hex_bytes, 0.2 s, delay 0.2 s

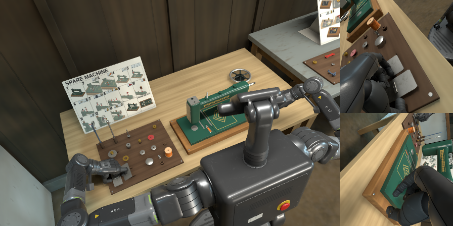R 413 928 814, -21 86 46, -91 0 -41, 10, tips 15 29 124, 15 64 125, 6 43 75, -10 40 66, -22 39 59. L -329 1032 530, 3 100 1, -91 4 -42, 29, tips 16 -17 107, 16 -78 108, 6 -44 74, -10 -40 66, -21 -39 60. Base. Camera 1036, -6 75 66, 100 8 0

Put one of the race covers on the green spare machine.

800800800800800800E55800800800800800800800800800800800800800800800800800800800800800C7180E7BD80380E867801800800800800800800800800800800800800
